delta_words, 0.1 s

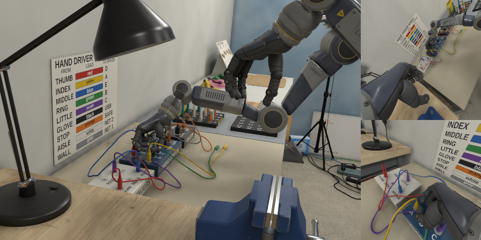R -71 439 1112, 7 86 -50, -99 0 -14, 1, tips 18 35 107, 18 58 107, 6 43 70, -10 41 63, -21 40 56. L 159 161 762, -5 100 -2, 70 2 -72, 47, tips 15 -16 124, 21 -78 125, 4 -78 126, -12 -78 122, -27 -80 110. Base. Camera 500, 2 28 96, 100 -6 0

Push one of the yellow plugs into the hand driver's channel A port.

R right 3 up 47 away 15 tipaway 2 cw 1 open 11t500493500i499507501m500500502r500500503l500500502 L right 0 open 1t500500500r499500500l500500500 B500500500
